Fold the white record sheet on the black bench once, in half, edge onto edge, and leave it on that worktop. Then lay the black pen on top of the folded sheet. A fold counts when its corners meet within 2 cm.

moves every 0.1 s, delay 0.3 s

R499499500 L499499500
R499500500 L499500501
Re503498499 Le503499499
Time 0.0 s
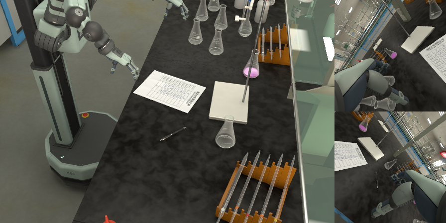C544 R458697509500600500598500480080t513490603i518589604m503590605r489590602e407623566 L508698620500600500402500521081t513510603i518411604m503411605r489410602e440630675

Re504495498 Le504496499
Re506493497 L499500500e505494499
Re507491497 Le506493499
R499500501e508489496 Le507491499
Re509488495 Le508489499
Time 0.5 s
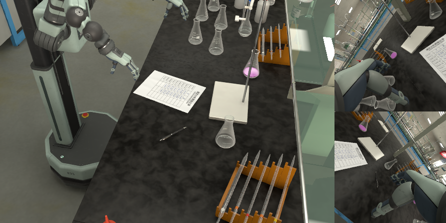C544 R459697509500600499598500480080t513490603i518589604m503590605r489590602e408622566 L508698620500600500402499521081t513510603i518411604m503411605r489410602e440629675

Re510487494 Le509488499
Re511486493 Le509487498
R498500500e512486492 Le510487498
Re512486492 Le510487497
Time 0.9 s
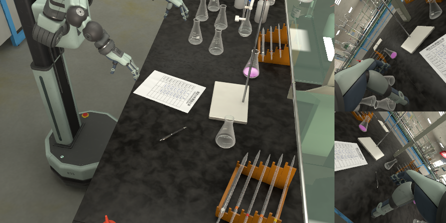C544 R459697509500600500598500480080t513490603i518589604m503590605r489590602e411617564 L508698620499600500402499521081t513510603i518411604m503411605r489410602e442625675

Re511486491 Le510488497
Re511487491 Le510488497
Re512487492 Le510488497
Re512488491 Le510489496
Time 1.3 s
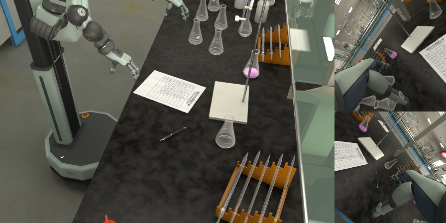C544 R458697509500600500598500480080t513490603i518589604m503590605r489590602e415611561 L508698620499600500402499521081t513510603i518411604m503411605r489410602e446619675

Re511489491 Le510489496
R499499501e510490492 Le509491497
Re509493494 L499499500e508493497
Re507495495 Le506495497
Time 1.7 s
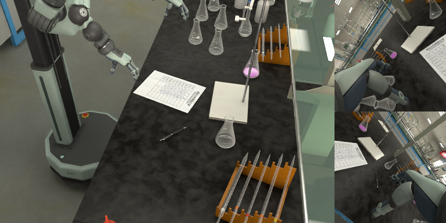C544 R459697509500600500598500480080t513490603i518589604m503590605r489590602e419605558 L508698620499600500402499521081t513510603i518411604m503411605r489410602e449613674

L499499501
R498498500e503498498 Le503498499
Re502499499
hold
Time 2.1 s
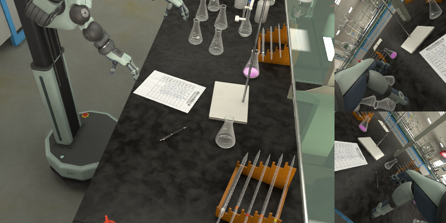C544 R459697509500600500598500480080t513490603i518589604m503590605r489590602e423601555 L508698620499600500402499521081t513510603i518411604m503411605r489410602e452610673

hold
hold
Rt501505502i501507497m500509499r499507497
Rt503518501i502510495m500518494r498518491
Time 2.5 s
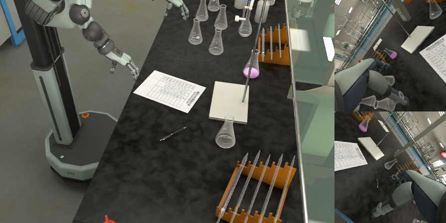C544 R458697509500600500598500480080t513490603i518589604m503590605r489590602e423601554 L508698620499600500402499521081t513510603i518411604m503411605r489410602e453609673

Rt504528502m500519493r498518491
Rt504539499i501508496m500519490r498514492
Rt505540492i501508496m500514492r499508495
Rt505541483i501508495m500511493
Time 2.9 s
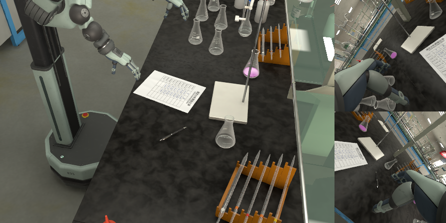C544 R458697509500600500598500480080t514501605i519595602m503603602r488602597e423601554 L508698620499600500402499521081t513510603i518411604m503411605r489410602e453609673

Rt504530483i501508495m501508495
Ri501507495m501506496
Ri501507494m500505495
Ri500507495
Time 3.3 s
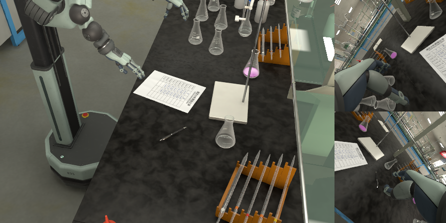C544 R458697509500600500598500480049t520550595i520602598m503621592r487613590e423601554 L508698620499600500402499521081t513510603i518411604m503411605r489410602e453609673

Ri500506495m500502498
hold
hold
hold
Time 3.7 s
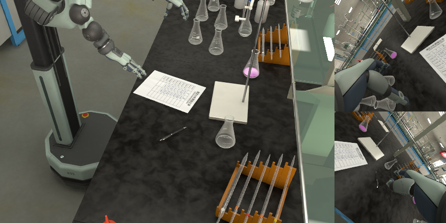C544 R458697509500600500598500480044t522561587i521609593m504627587r487613590e423601554 L508698620499600500402499521081t513510603i518411604m503411605r489410602e453609673

hold
R498499501
Rt500499500
Rt500498501
Rt500498502
Rt500498502
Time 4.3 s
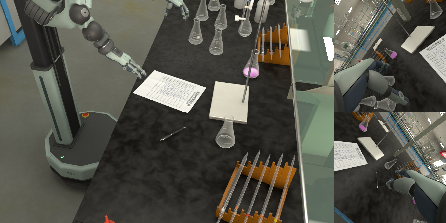C544 R458697509500600500598500480045t522561587i520610592m504628587r487613590e423601554 L508698620499600500402499521081t513510603i518411604m503411605r489410602e453609673

Rt500498502e497497497
Rt500498502e488491491
Re481487485
Rt500499502e479487483
R500506513500500501500e490493494
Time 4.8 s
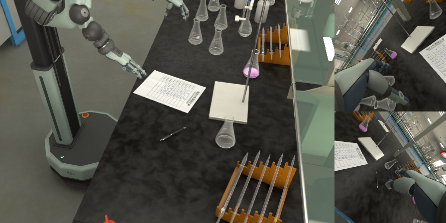C544 R458697509500600500598500480048t522558590i520611592m504628587r487613590e422600554 L508698620499600500402499521081t513510603i518411604m503411605r489410602e453609673

R503519536500501503500t499499501e509504518
R506529553501501504500t499499501e522512535
R507533560501502505500e518512531
R507533559501502505500e512509520
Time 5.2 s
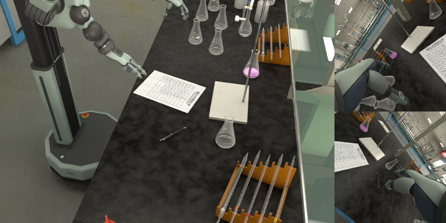C544 R458699512500600500598500480050t522557592i520611592m504628587r487613590e415595549 L508698620499600500402499521081t513510603i518411604m503411605r489410602e453609673

R506533556501501504500e512510513
R505535554501501504500e517516510
R506536554501501504500e522521507
R507537554501501504500t501501500e526527503
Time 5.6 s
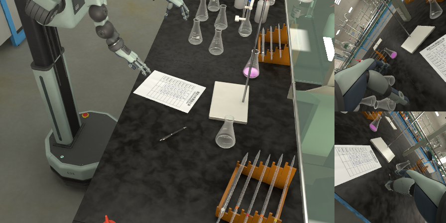C544 R462713537492600502597508477051t521556593i520611591m504628587r487613590e421599560 L509698620499600500402499521081t513510603i518411604m503411605r489410602e453609673

R507539553501502504500e529534500
R507542552501502504500e531542497
R506544549501501504500e531551494
R505548542501501503500e530559493
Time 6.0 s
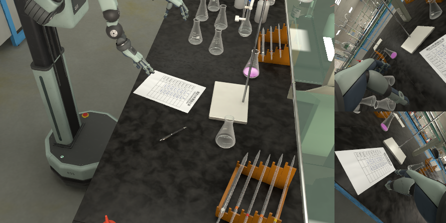C544 R464729560486599503596514476050t521556593i521611591m504628587r487613590e430607564 L508698620499600500402499521081t513510603i518411604m503411605r489410602e453609673

R503553534501502503500e526566494
R501544522501502503500e517554497
R499523509
hold
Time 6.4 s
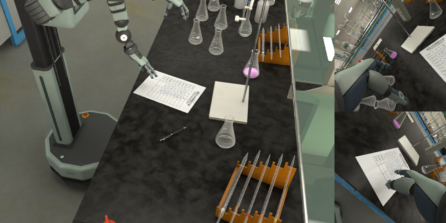C544 R466748580481598506594520473050t522557593i521611591m504628587r487613590e443628563 L508698620499600500402499521081t513510603i518411604m503411605r489410602e453609673

Rt500500499
hold
hold
Rt500501499
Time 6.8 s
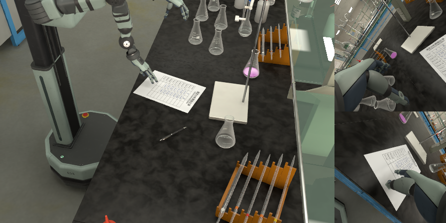C544 R466757584478597506593523472050t522557593i521611591m504628587r487613590e447642562 L508698620499600500402499521081t513510603i518411604m503411605r489410602e453609673

R500500498
hold
Rt500500501
R499499500t500499501
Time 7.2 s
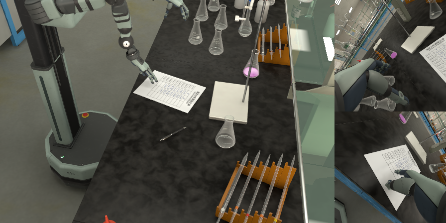C544 R466757584478597506593522472049t522557591i521611591m504628587r487613590e447642562 L508698620499600500402499521081t513510603i518411604m503411605r489410602e453609673

hold
R499501500t500499501
R500510501
R501520502e503521499
R501521502e503524495
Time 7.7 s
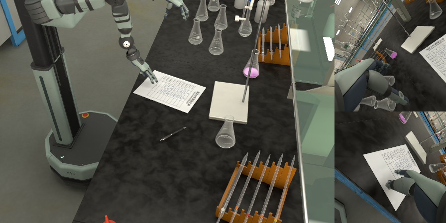C544 R467757583478597506593522472050t521557592i521611591m504628587r487613590e447642562 L508698620499600500402499521081t513510603i518411604m503411605r489410602e453609673

R500515500e502519493
R499507500e501511495
R497505500
hold
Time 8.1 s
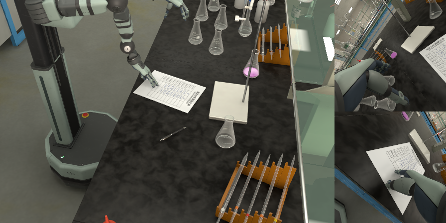C544 R468764584479598506593522472051t522557593i520612590m504628586r487613590e448649561 L508698620499600500402499521081t513510603i518411604m503411605r489410602e453609673

hold
R490502493501497503500
R480501486501495503500
R470501479501493503500t500500499
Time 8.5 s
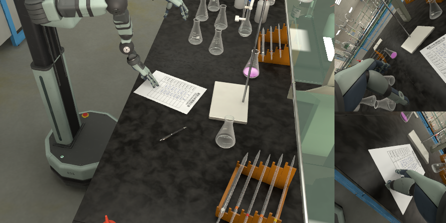C544 R468765584481598506594520472052t522557593i520614589m504628586r487614589e448651561 L508698620499600500402499521081t513510603i518411604m503411605r489410602e453609673

R463501476500491503500
R460501474500490502500
R461501474501490502500t500501499
R462501473501490502500
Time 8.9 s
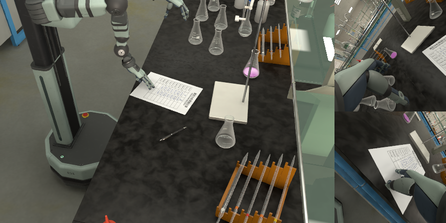C544 R460765578480598504596521480052t522557592i521614589m504628586r487615589e448649557 L509698620499600500402499521081t513510603i518411604m503411605r489410602e453609673

R464501474500490502500
R471501479500492502500t500500501
R479499486500495502500
R488488493t500499501
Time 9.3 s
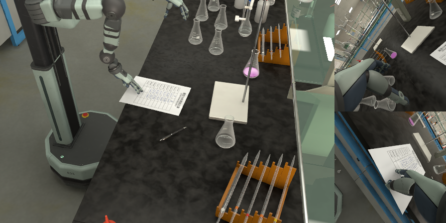C544 R445765567480598501598520494051t522557591i521614589m504628586r487614589e447648547 L508698620499600500402499521081t513510603i518411604m503411605r489410602e453609673

R495477498
R499480500
R498492501500500501500
hold
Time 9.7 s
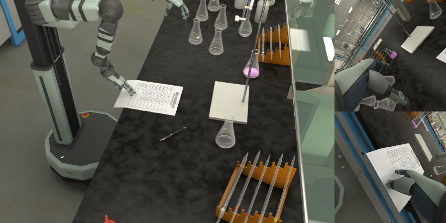C544 R439762562479598499598521500050t522557592i521612591m504628586r487614590e446647540 L508698620499600500402499521081t513510603i518411604m503411605r489410602e453609673

hold
hold
R499499500
R497499501
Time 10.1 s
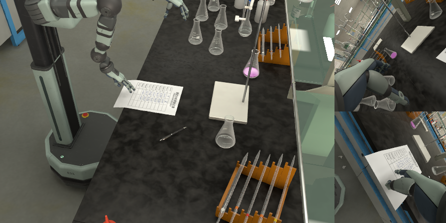C544 R438758562478597499597522500050t522557592i521612591m504628586r487614590e445642541 L508698620499600500402499521081t513510603i518411604m503411605r489410602e453609673

R490500503500500497500
R483502505500500495500
R479502506500500494500
R478502506500500494500e505525506
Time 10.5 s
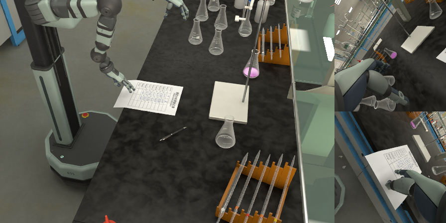C544 R438758562478598499598522500050t522557592i521612591m504628586r487614590e445642541 L508698620499600500402499521081t513510603i518411604m503411605r489410602e453609673

R478502507500500494500e502535496 L499499500
R479504513502499495500e489553466
R485504511502499495500e468568432
R489503500500500495500e455562432
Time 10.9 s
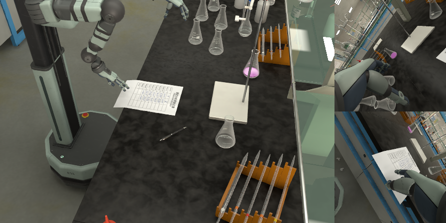C544 R430759564486599499599514500050t522557592i521612591m504628586r487614590e447650543 L508698620499600500402499521081t513510603i518411604m503411605r489410602e453609673

R489503496498500495500e462543455
R487504501499500495500e475529480
R488504504499500495500e486522493
R488504505500500496500e492518500
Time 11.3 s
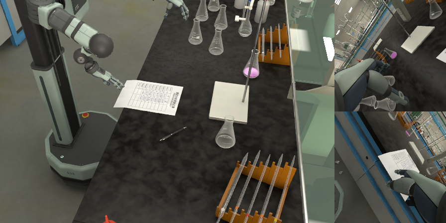C544 R424761566493600501600507500050t522557592i521612591m504628587r487614590e436675522 L508698620499600500402499521081t513510603i518411604m503411605r489410602e453609673

R488504504500500496500e494515503
R486511503500500494500
R483527504500500489500
R484541504500500484500
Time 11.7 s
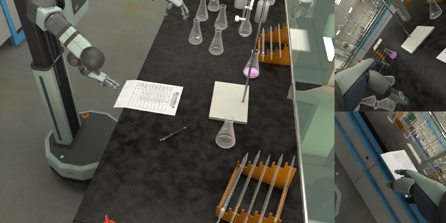C544 R419763567499600500600501500050t522557592i521612591m504628587r487614590e427685516 L508698620499600500402499521081t513510603i518411604m503411605r489410602e453609673

R492545503500500482500
R504542500500500483500
R519536497500500485500
R529526494499500489500
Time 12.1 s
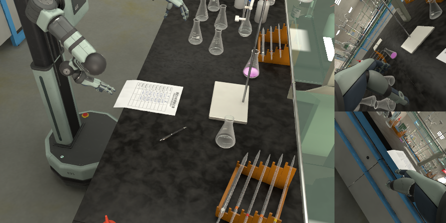C544 R414776568517599500599483500050t522557592i521612591m504628587r487614590e426699527 L508698620499600500402499521081t513510603i518411604m503411605r489410602e453609673

R534513492
R531498493
R519482495500500500500
R507471498e507483475
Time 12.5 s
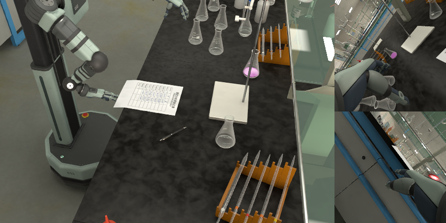C544 R423789567535594500594465501050t522557592i521612591m504628587r487614590e425708543 L508698620499600500402499521081t513510603i518411604m503411605r489410602e453609673

R503465499
R504464499500500501500
R507463498500500505500
R513465497500501510500
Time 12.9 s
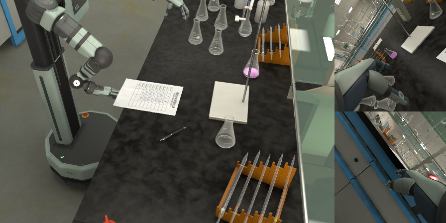C544 R431781565535594500594465501050t522557592i521612591m504628587r487614590e430701541 L508698620499600500402499521081t513510603i518411604m503411605r489410602e453609673

R523474497500502513500
R530482497501503513500
R528489498500503511500
R522493497499504507500e531444597
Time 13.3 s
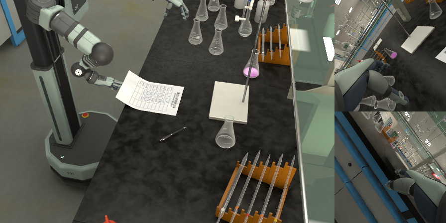C544 R435767564526597500597474500050t522557592i521612591m504628587r487614590e434689529 L508698620499600500402499521081t513510603i518411604m503411605r489410602e453609673

R521495495498504504500e510450595
R520495494499504503500e500458569
R525495495500505504500e496463535
R534495496500506505500e498465500
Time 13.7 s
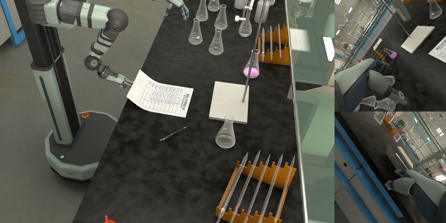C544 R446763563512599500599488495050t522557592i521612591m504628587r487614590e448666554 L509698620499600500402499521081t513510603i518411604m503411605r489410602e453609673

R541497496501506505500e500472474
R544497496501506503500e501482457
R539494497501505503500e499486463
R531488497501504504500
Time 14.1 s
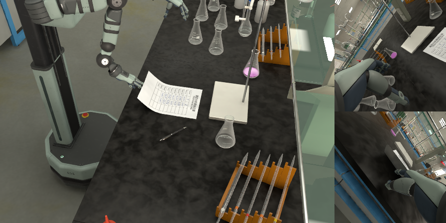C544 R459761561506600498599494488050t522557592i521612591m504628587r487614590e447649570 L508698620499600500402499521081t513510603i518411604m503411605r489410602e453609673

R524483497501503505500
R522481497502502505500
R522482496502501507500
R525483494502501508500
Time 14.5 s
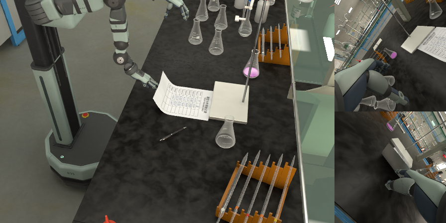C544 R474758560500600499598500481050t522557592i521612591m504628587r487614590e447642557 L509698620499600500402499521081t513510603i518411604m503411605r489410602e453609673

R527486493502501509500
R529490492502500509500
R530494493502500509500
R530498493502500509500
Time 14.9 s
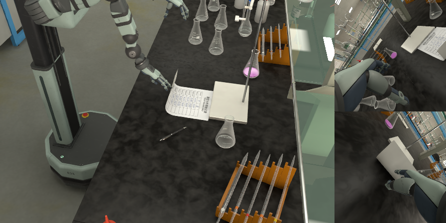C544 R485750558490599502597511480050t522557592i521612591m504628587r487614590e445634554 L508698620499600500402499521081t513510603i518411604m503411605r489410602e453609673

R529503494502500509500
R530506493502500508500
R530509493501500506500
R531510492501500504500
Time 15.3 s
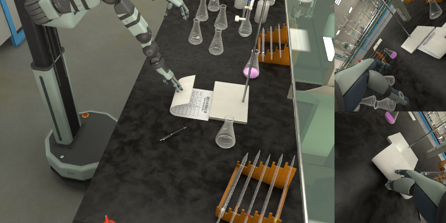C544 R497748556476597505595524480050t522557592i521612591m504628587r487614590e445635552 L508698620499600500402499521081t513510603i518411604m503411605r489410602e453609673

R531508493
R530504493
R523500495
hold
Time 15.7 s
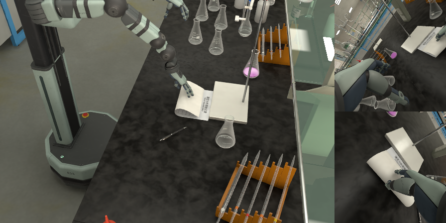C544 R510752553467594506592533481050t522557592i521612591m504628587r487614590e448649552 L508698620499600500402499521081t513510603i518411604m503411605r489410602e453609673

hold
hold
R499499500
hold
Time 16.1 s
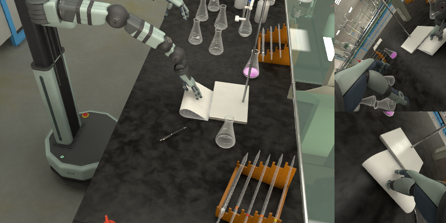C544 R518753551468594506593533481050t522557592i521612591m504628587r487614590e448661553 L508698620499600500402499521081t513510603i518411604m503411605r489410602e452609673

R498504500500500498500
R498514500499500494500
R496524500497500490500
R494526500497500487500
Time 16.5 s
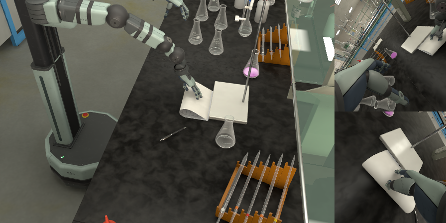C544 R519753551468595506593532481050t522557592i521612591m504628587r487614590e448661553 L508698620499600500402499521081t513510603i518411604m503411605r489410602e452609673

R494523501497500486500
R494519501497500486500
R495514501497500488500
R496507500498500492500
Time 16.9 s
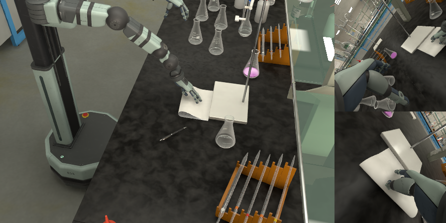C544 R518763551483598503596518480050t522557592i521612591m504628587r487614590e448663553 L508698620499600500402499521081t513510603i518411604m503411605r489410602e452609673

R497498500t500496502
R499482499500500501500
R501471505t500498502
R504473518t500501500
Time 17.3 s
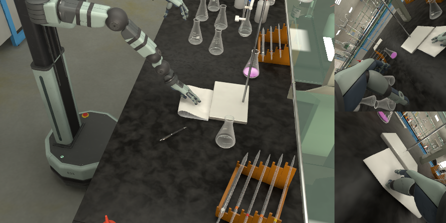C544 R517767552498600500598502480049t521558591i521612591m504628587r487614590e448665553 L508698620499600500402500521081t513510603i518411604m503411605r489410602e453609673

R504486529t500502499
R504499531
R502511525t500501499
R499522514t500501499
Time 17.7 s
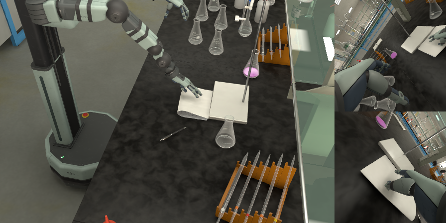C544 R519758556497600500598503480052t521555593i520612591m504628587r487614590e448656555 L508698620499600500402499521081t513510603i518411604m503411605r489410602e453609673

R496524504
R496516500
R497507499
R498503499
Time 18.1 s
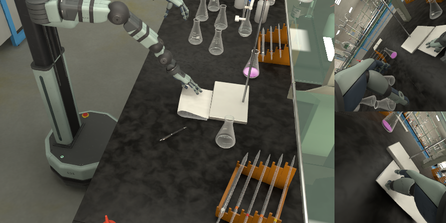C544 R519764565496600500598504480051t521556592i520612591m504628587r487614590e448662561 L508698620499600500402499521081t513510603i518411604m503411605r489410602e453609673

R498497499
R498484499t501498501
R498473491t501498501
R495474473t500499501
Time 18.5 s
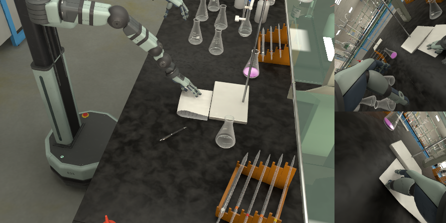C544 R519767565497600500598503480050t521558591i520612590m504628587r487614590e448666562 L508698620499600500402500521081t513510603i518411604m503411605r489410602e453609673

R491482456t499501500
R488491446t499501500
R487499444
R487506444
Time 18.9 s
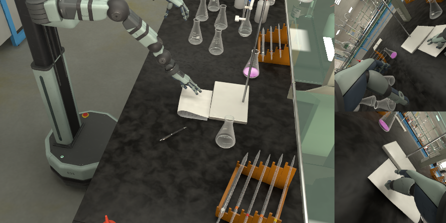C544 R518759558497600500598503480051t522556592i520612591m504628587r487614590e448657558 L509698620499600500402499521081t513510603i518411604m503411605r489410602e453609673

R489512454
R491521475
R494524494
R497516502
